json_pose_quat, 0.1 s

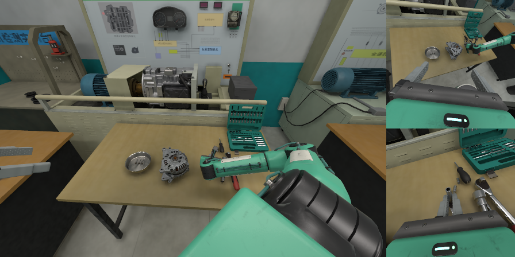R 494 -547 48, 51 -71 -49, -81 -59 1, 10. L 558 73 453, 17 -77 -61, -95 -29 11, 110. Camera 119 -59 735, 59 -53 -62, -67 -75 0
{"right": {"position": [0.494, -0.547, 0.048], "rotation": [0.231, 0.771, -0.392, 0.447], "gripper": 0.010}, "left": {"position": [0.558, 0.073, 0.453], "rotation": [0.299, 0.736, -0.513, 0.324], "gripper": 0.110}}

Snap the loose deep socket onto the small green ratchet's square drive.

{"right": {"position": [0.494, -0.546, 0.048], "gripper": 0.000}, "left": {"rotation": [0.299, 0.736, -0.514, 0.324]}}
